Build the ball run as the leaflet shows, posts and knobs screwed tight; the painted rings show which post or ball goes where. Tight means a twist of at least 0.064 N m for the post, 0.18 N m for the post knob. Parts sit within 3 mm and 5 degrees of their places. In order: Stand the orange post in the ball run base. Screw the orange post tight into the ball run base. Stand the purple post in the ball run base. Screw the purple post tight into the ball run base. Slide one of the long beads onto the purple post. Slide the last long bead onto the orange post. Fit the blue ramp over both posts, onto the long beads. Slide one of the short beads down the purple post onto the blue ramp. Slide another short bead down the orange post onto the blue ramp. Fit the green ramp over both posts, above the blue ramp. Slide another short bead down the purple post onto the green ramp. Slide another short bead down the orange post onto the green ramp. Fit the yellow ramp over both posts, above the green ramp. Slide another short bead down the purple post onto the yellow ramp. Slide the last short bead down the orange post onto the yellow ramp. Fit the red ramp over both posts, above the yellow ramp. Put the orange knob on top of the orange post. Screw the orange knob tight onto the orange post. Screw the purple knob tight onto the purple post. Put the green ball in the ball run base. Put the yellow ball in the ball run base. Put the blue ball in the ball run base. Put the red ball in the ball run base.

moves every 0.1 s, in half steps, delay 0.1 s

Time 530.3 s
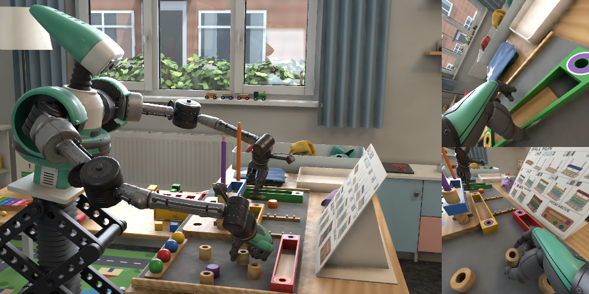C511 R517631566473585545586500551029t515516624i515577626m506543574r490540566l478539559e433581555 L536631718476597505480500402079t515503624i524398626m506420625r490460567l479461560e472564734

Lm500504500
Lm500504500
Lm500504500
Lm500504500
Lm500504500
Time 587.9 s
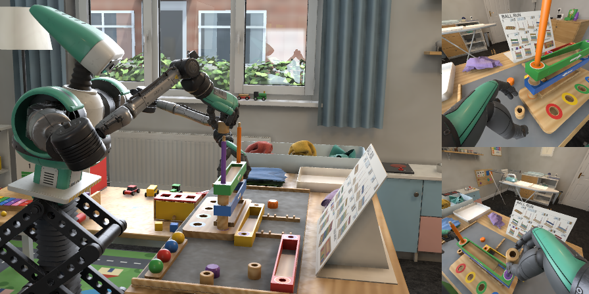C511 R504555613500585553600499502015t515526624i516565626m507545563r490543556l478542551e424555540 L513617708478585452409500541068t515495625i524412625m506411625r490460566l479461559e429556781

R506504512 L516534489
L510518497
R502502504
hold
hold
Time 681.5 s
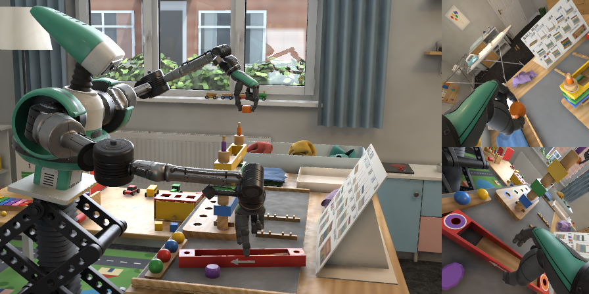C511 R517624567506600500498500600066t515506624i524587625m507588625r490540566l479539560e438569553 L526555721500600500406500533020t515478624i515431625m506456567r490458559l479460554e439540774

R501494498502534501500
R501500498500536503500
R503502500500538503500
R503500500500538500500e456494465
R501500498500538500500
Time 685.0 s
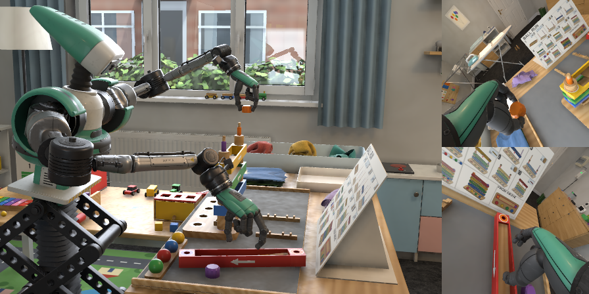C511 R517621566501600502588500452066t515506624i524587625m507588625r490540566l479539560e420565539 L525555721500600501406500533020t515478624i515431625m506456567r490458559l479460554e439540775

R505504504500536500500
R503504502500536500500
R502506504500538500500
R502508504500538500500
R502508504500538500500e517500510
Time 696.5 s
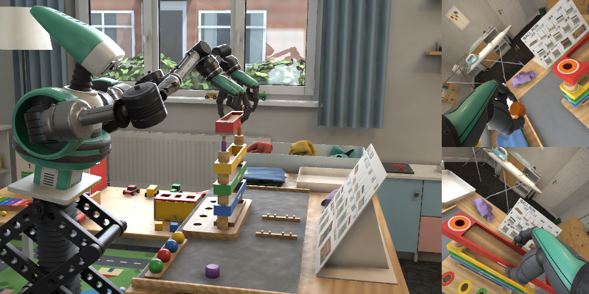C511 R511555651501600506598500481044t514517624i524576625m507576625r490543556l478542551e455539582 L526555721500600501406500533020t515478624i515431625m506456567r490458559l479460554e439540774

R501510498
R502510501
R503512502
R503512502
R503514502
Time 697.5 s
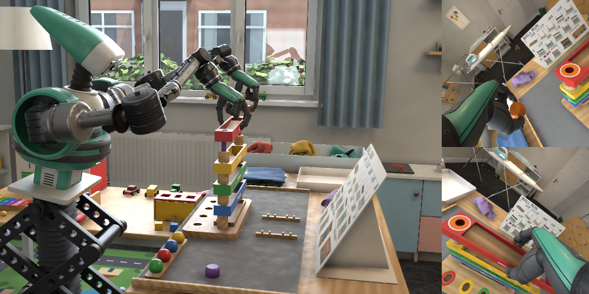C511 R511561651501600507598500481044t514517624i524576625m507576625r490543556l478542551e455542580 L526555721500600501406500533020t515478624i515431625m506456567r490458559l479460554e439540774

R503512502
R503512502
R503512502
R503512502
R503510502
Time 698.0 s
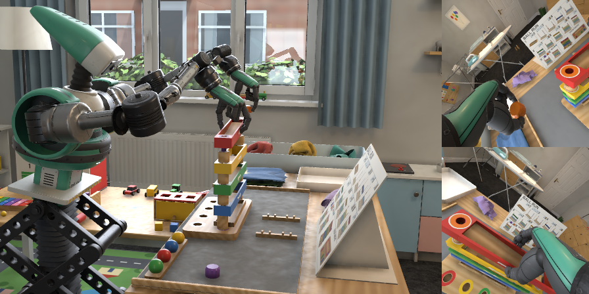C511 R511564651501600508598500481044t515517624i524576625m507576625r490543556l478542551e455544580 L526555721500600501406500533020t515478624i515431625m506456567r490458559l479460554e439540774

R503510502
R503512502
R503512502
R503510502
R503510502
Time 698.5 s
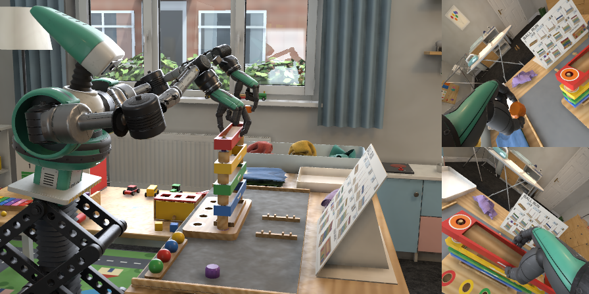C511 R511566651501600508598500481044t515517624i524576625m507576625r490543556l478542551e455545580 L526555721500600501406500533020t515478624i515431625m506456567r490458559l479460554e439540774

R504512501
R504512501
R503510502
R503508502
hold
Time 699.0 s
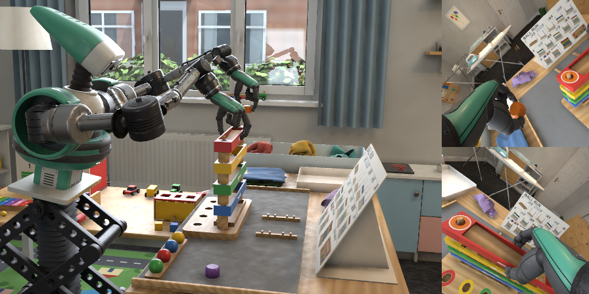C511 R511568651501600507598500481044t515517624i524576625m507576625r490543556l478542551e455546579 L526555721500600501406500533020t515478624i515431625m506456567r490458559l479460554e439540774

hold
R503504502
hold
R503502502
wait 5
Rt502524495i498488498m499488497
Rt501508499i499496500m500496499
Rt500499500i500501500m500501500
Rt500499500m500501500
Rt500499500i500502500m500502500
Rt500498500i500502500m500502500
Rt500494500i500506500m500505500r500499501l500499501
Rt500490500i500510500m500509500r500499502
Rt500493500i500507500r500500505l501498505
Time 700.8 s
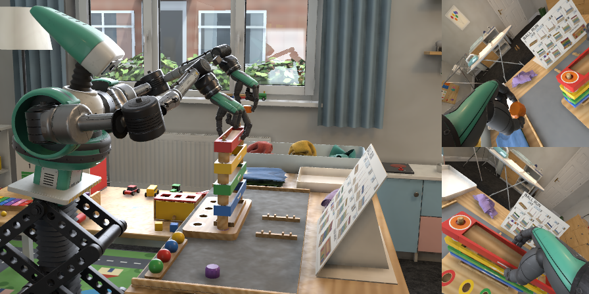C511 R511568651501600508598500481060t515509625i524584625m507583626r490542557l478541551e455546579 L526555721500600501406500533020t515478624i515431625m506456567r490458559l479460554e439540774

Rt500497500r500499504l500499504
Rr500499507l501499506
hold
Rr500499504l501499503
hold
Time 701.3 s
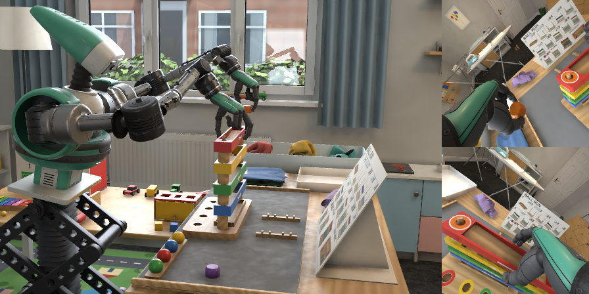C511 R511568651501600508598500481067t515506624i524587625m507588626r490541565l479539558e455546579 L526555721500600501406500533020t515478624i515431625m506456567r490458559l479460554e439540774

Rl500500501
R503500502
R505490504
R505476504
R504454498
R500440487
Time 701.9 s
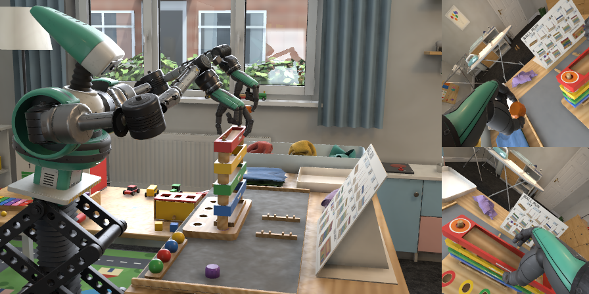C511 R511563651501600507598500481067t515506624i524587625m507588626r490540566l479539559e455544580 L526555721500600501406500533020t515478624i515431625m506456567r490458559l479460554e439540774

R495450456500498500500
R493472425497496500500
R492484407497494500500e460504413
R491484406e455504414
R489484407499496502500e451506419
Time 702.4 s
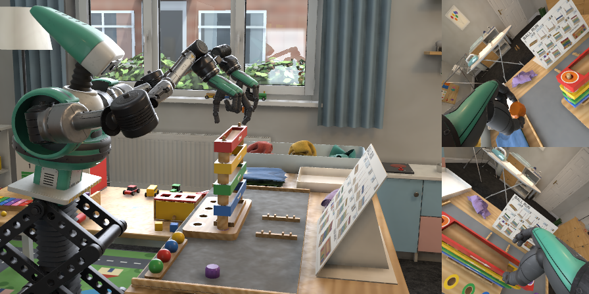C511 R508553632501600507599500484067t515506624i524587625m507588626r490540566l479539559e448542566 L526555721500600500406500533020t515478624i515431625m506456567r490458559l479460554e439540775

R491488408496494502500
R491498408
R490506410497496500500
R489514412499494502500
R490518413499494502500
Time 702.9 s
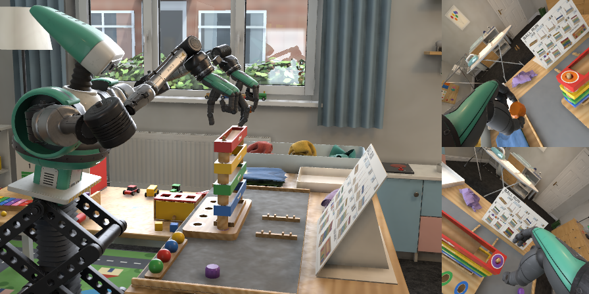C511 R505553607501600505599500489067t515506624i524587625m507588626r490540566l479539559e436546550 L526555721500600500406500533020t515478624i515431625m506456567r490458559l479460554e439540775

R491522411497494500500
R494522411497496500500e425516444
R495530414497496500500
R493542420497496500500
R494558431497494500500
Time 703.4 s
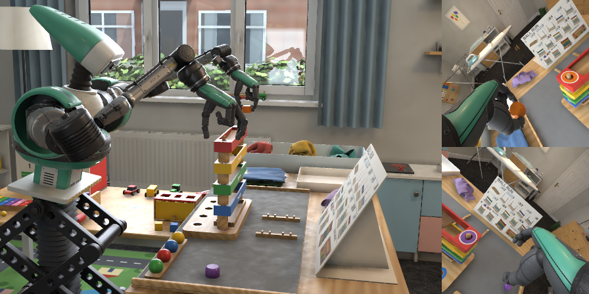C511 R502559586501600503600499493067t515506624i524587625m507588626r490540566l479539559e424550540 L526555721500600500406500533020t515478624i515431625m506456567r490458559l479460554e439539775

R498568439
R500576443499496502500
R499578444499496502500
R497576443497496500500
R493576442497496500500
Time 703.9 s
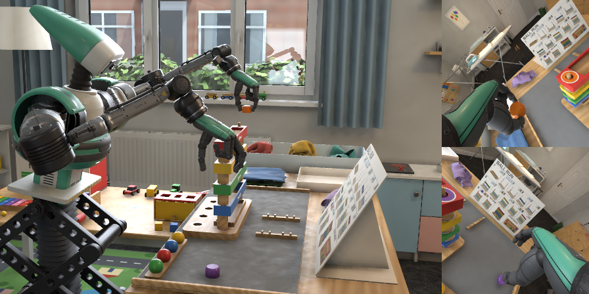C511 R501577569500600502600500497067t515506624i524587625m507588626r490540566l479539559e409557533 L526555721500600500406500533020t515478624i515431625m506456567r490458559l479460554e439539775

R494580441497496500500
R495582444498496499500
R499584452500496500500
R499586462
R499590472
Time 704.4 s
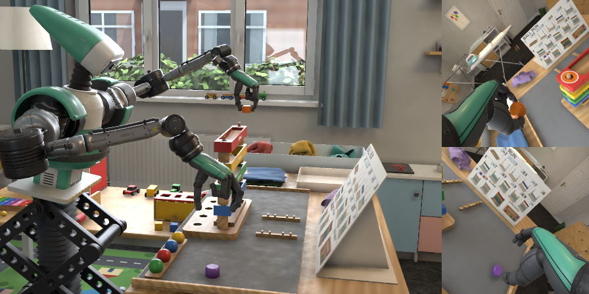C511 R499598554500600500600500501067t515506625i524587625m507588626r490540566l479539559e396559531 L525555721500600500406500533020t515478624i515431625m506456567r490458559l479460554e439539775

R498590479498500499500
R499590484
R501582486
R503562490
R504540495
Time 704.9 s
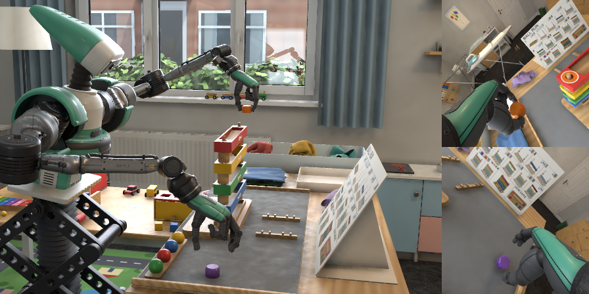C511 R498620549500600500600500501067t515506625i524587625m507588626r490540566l479539559e393562530 L526555721500600501406500533020t515478624i515431625m506456567r490458559l479460554e439539775

R501520498
hold
hold
hold
hold
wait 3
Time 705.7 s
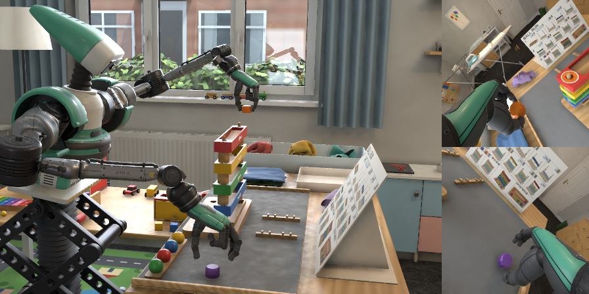C511 R498624548500600500600500501067t515506624i524587625m507588626r490540566l479539559e393563531 L526555721500600501406500533020t515478624i515431625m506456567r490458559l479460554e439539775

R503500502
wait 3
Ri499501500m499499500
Rt500496501i498506501m499487496
Rt500489500i495511500m498466480
Rt500485499i494512499m499461462
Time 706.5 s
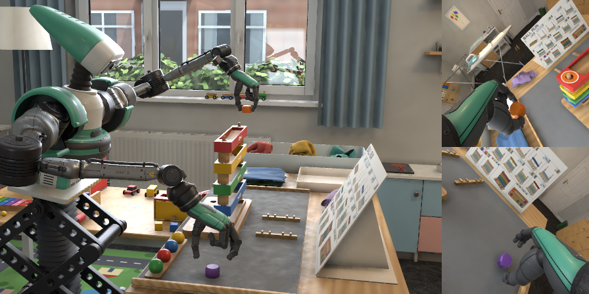C511 R498623548500600500600500501067t515503625i523592626m506578623r490540566l479539559e393563531 L526555721500600501406500533020t515478624i515431625m506456567r490458559l479460554e439539775

Rt500487498i494511498m501473460
Ri496507498
Rm501497490
Rm500499494
Rm500500495
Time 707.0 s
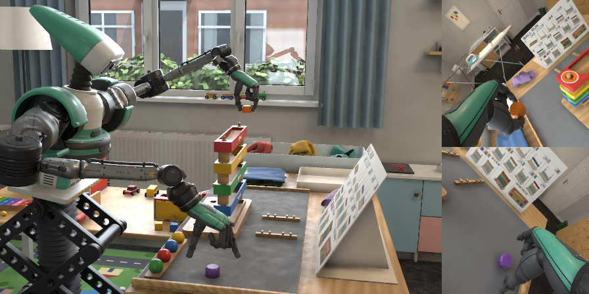C511 R498623548500600500600500501069t515488623i515602625m506543578r490540566l479539559e393563531 L526555721500600501406500533020t515478624i515431625m506456567r490458559l479460554e439539775

R502504504t500505501i500495500
R502506504t500510501i500490500
R500510503t500512501i500491500
R502516501t500513500i500494499
R500522500t500512500i500493499
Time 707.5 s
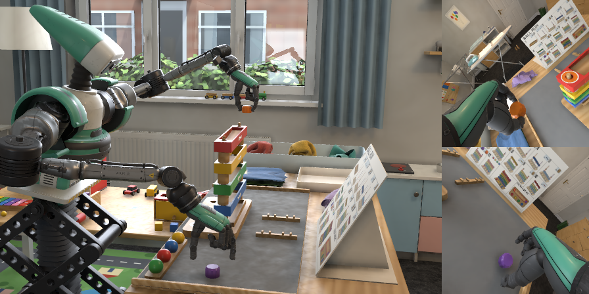C511 R498625548500600500600500501050t515502624i515590626m506543574r490540566l479539559e393563531 L526555721500600501406500533020t515478624i515431625m506456567r490458559l479460554e439539775

R502524501t500512500i500490500
R502524501t500505500i500495500
R500524500t500505500i500496500m500500499l500500499
R500522500t500501500m501500500l500499500
R500522500t500503500i500496500m500500501l500500501
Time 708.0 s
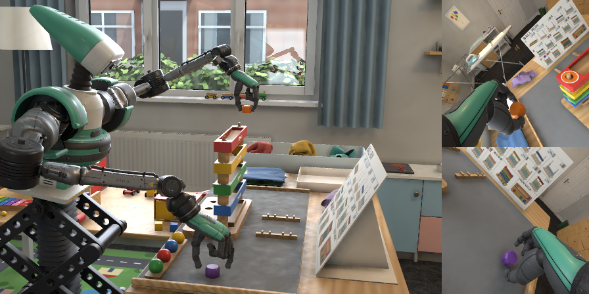C511 R497631548500600500600500501035t515513624i515581625m506543574r490540566l479539559e394564531 L526555721500600501406500533020t515478624i515431625m506456567r490458559l479460554e439539775

R502518501t500501500i500498500m500500501l500500501e497492498
R502514501t500506499i500493499m500500498r500501499l500501499
R502506501t501500500i500499500m500500499r500500501l500500499
Rt500504500i500495500m500500499r500500499
R502502501t500499500i500503500m500500501r500500501l500500501
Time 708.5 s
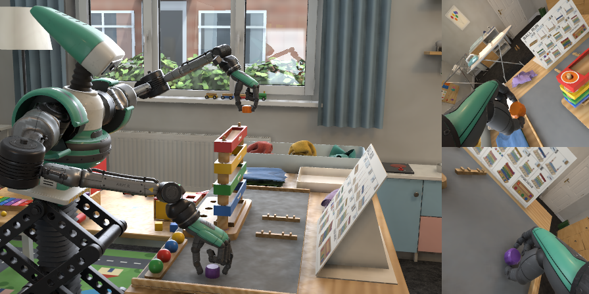C511 R497633548500600500600500501029t515516624i515576625m506543573r490540566l479539559e394564531 L526555721500600500406500533020t515478624i515431625m506456567r490458559l479460554e439540774

Ri500502500
hold
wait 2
Rt500505500i500495500
hold
Ri500495500
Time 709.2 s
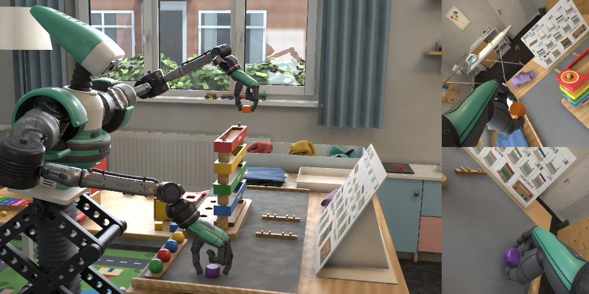C511 R497633547500600500600500501027t515518624i515575625m506543574r490540566l479539560e394564531 L526555721500600501406500533020t515478624i515431625m506456567r490458559l479460554e439540774

Rt500504500i500495500
hold
Rt500503500i500495500
Rt500503500i500495500
Rt500499500i500499500
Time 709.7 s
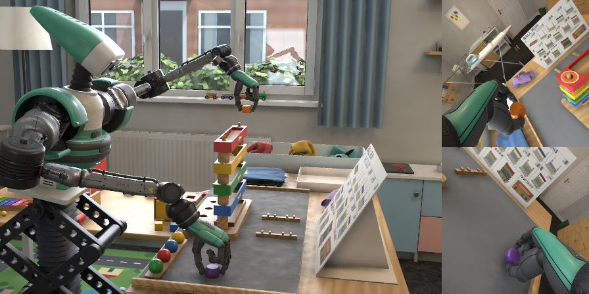C511 R497633547500600500600500501019t515522624i515569626m506543574r490540566l479539560e394564531 L526555721500600501406500533020t515478624i515431625m506456567r490458559l479460554e439540774

Rt500504499i500496499m500500499r500500499l500500499
Rt501509499i501492498m500500497r500500497l500500497
Rl501500497
Ri501492498m500500497r500500497
Rt500509498i501491498m500500497r500500497l501501498
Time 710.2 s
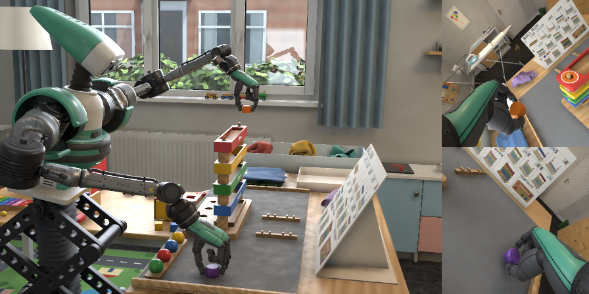C511 R497633547500600500600500501018t515523624i515568625m506543571r490540563l479539557e394564531 L526555721500600501406500533020t515478624i515431625m506456567r490458559l479460554e439540774

Rm500500497l500500498
Rm500500497r500500497l500500498
R503496502m500500497r500500497l500500498
R503484502
R502462504m500500497r500501497l500501498 L501502498500498500500
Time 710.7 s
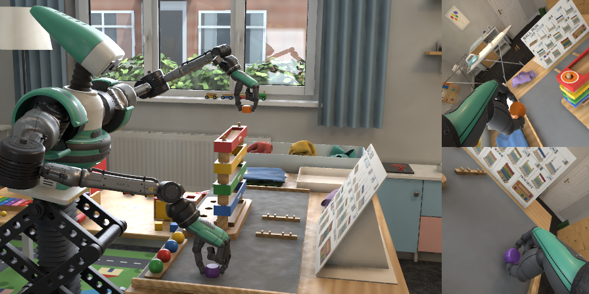C511 R497632547500600500600500501018t515523624i515568625m507544566r490540559l479540554e394564531 L526555721500600501406500533020t515478624i515431625m506456567r490458559l479460554e439540774

R502438504 L500502493
R502424511499496502500 L500502490500496500500
R504422525499492502500m500501498r499501499l500501499 L500502487
R505424534502490501500 L499502484500494500500
R506426539502488501500 L498504479500494500500
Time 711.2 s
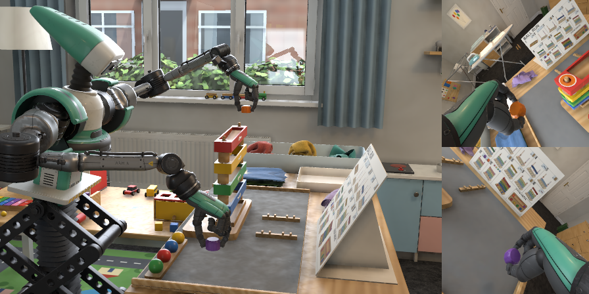C511 R497613552500600500600500506018t515523624i515568625m507544563r490542557l478542552e393560530 L525555717500600501404500529020t515478624i515431625m506456567r490458559l479460554e440539774

R506424539499488502500t501508498r500501499l500500499 L496504475499492502500
R505422541499488502500 L496502472499492502500
R506422542502488501500 L497502468500490500500
R508422543502486501500 L498502466500490500500
R506422542500486500500 L496502462500488500500
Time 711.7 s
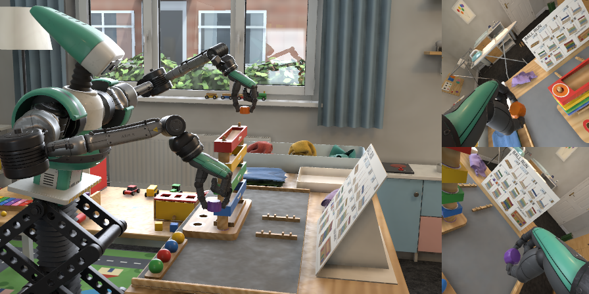C511 R498594561500600500599500516018t515523624i515568625m507545563r490542556l478542551e396559530 L523555710500600501403500522020t515478624i515431625m506456567r490458559l479460554e442538772

R506422542500488500500 L493502460500488500500
R505422544499488502500e522482504 L492502457500488500500
R508422546499488502500 L491502458500488500500
R512430554500488500500 L493504460499488502500e519472474
R514442568502488501500 L496504462499490502500
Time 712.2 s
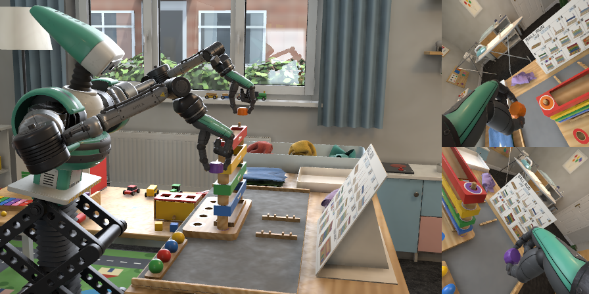C511 R499573572500600499596500527018t515523624i515568625m507545563r490542556l478542551e406556532 L520555699500600501401500511020t515478624i515431625m506456567r490458559l479460554e446534768

R513450577502486501500 L496506465500492500500
R510454580500486500500 L497510468
R509454579500488500500 L497512470
R511452576500488500500 L498510476
R513458577500488500500e538476523 L498508479
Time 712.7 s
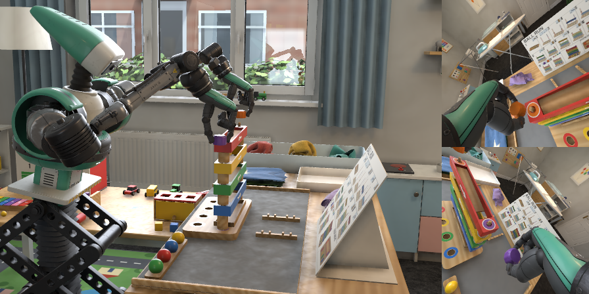C511 R501559592500600500593500538018t515523624i515568625m507545563r490542556l478542551e421553539 L519556690500600501400500507020t515478624i515431625m506456567r490458559l479460554e450531763

R512470581500490500500 L500508483
R512488581500494500500 L500508487
R513504580 L500506490
R513514567 L500506493
R508514546 L502504494
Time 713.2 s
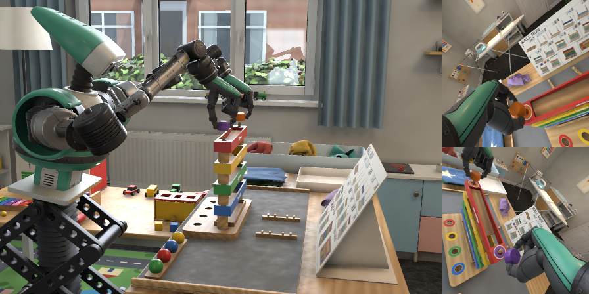C511 R504554612500600499590501544018t515523624i515568625m507545563r490542556l478542551e434548548 L518557685500600501400500507020t515478624i515431625m506456567r490458559l479460554e452531761

R506508525
hold
hold
hold
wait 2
Rt502509499r500501500
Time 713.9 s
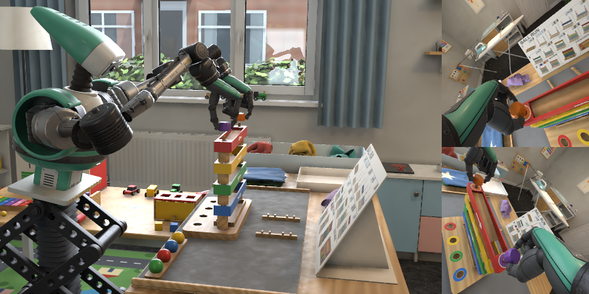C511 R504555616500600500590500544018t515523624i515568625m507545563r490542556l478542551e437548551 L518558685500600501400500507020t515478624i515431625m506456567r490458559l479460554e453530761

hold
L503504502
L502506501
hold
L503506502
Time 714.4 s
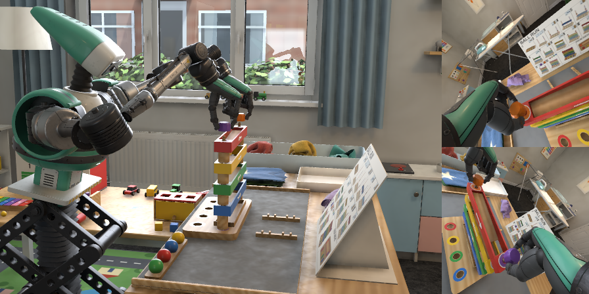C511 R504555616500600500590500544018t516523624i515568625m507545563r490543556l478542551e437548551 L518558685500600501400500507020t515478624i515431625m506456567r490458559l479460554e453530761

L502506504
hold
L502506501
L502506501e500488493
L503508502e500486493
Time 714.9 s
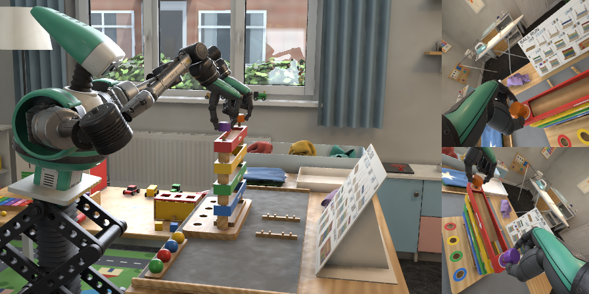C511 R504555616500600500590500544018t516523624i515568625m507545563r490543556l478542551e437548551 L518559685500600500400500507020t515478624i515431625m506456567r490458559l479460554e452530761

L503508502e502492494
R503502502
L503508502
hold
Rt500508498 L503506502
